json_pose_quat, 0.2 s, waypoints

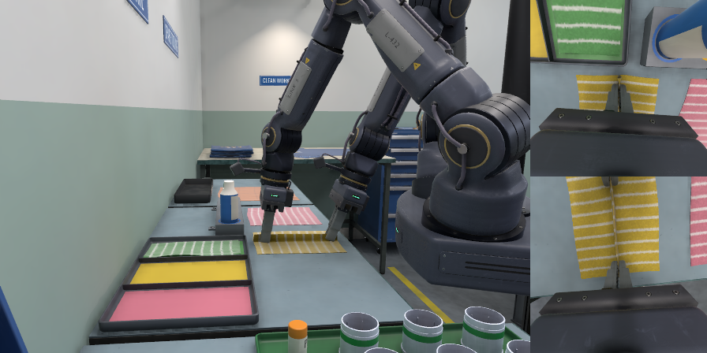R 318 23 16, 33 12 -94, 34 -94 0, 2. L 457 76 15, 14 5 -99, 34 -94 0, 2. Base. Camera 213 890 291, 29 -94 -16, -96 -29 0
{"right": {"position": [0.318, 0.023, 0.016], "rotation": [0.032, -0.969, -0.171, -0.177], "gripper": 0.002}, "left": {"position": [0.457, 0.076, 0.015], "rotation": [0.013, -0.982, -0.172, -0.075], "gripper": 0.002}, "base": [0.000, 0.000, 0.000]}

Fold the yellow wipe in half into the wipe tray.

{"right": {"position": [0.318, 0.023, 0.013], "rotation": [0.032, -0.969, -0.171, -0.174], "gripper": 0.003}, "left": {"position": [0.457, 0.076, 0.012], "gripper": 0.004}}
